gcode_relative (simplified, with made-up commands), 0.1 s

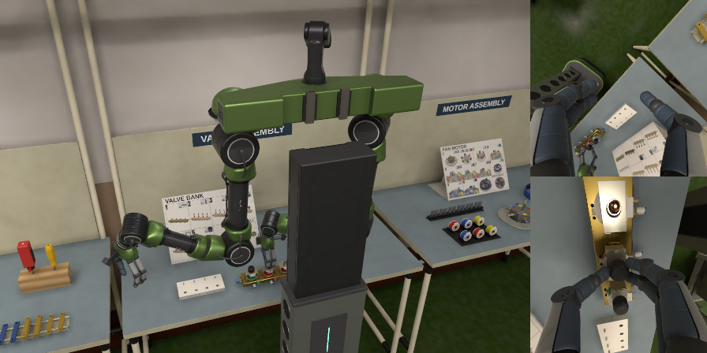R 327 44 895, -16 0 -99, -99 -4 16, 19, tips 0 -20 145, 12 17 146, -12 16 146. L 124 582 1137, 0 0 -100, 82 57 0, 60, tips 0 39 145, 12 -38 146, -12 -38 147. Base. Camera -1059 483 2111, 84 -26 -48, -30 -95 0

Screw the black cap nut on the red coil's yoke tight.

T1 G91 G1 X0.4 Y-0.4 Z0.0 A-0.3 B-0.1 C-11.9 S4.2
T2 G91 G1 X0.0 Y0.0 Z0.0 A0.0 B0.0 C0.0 S60.3
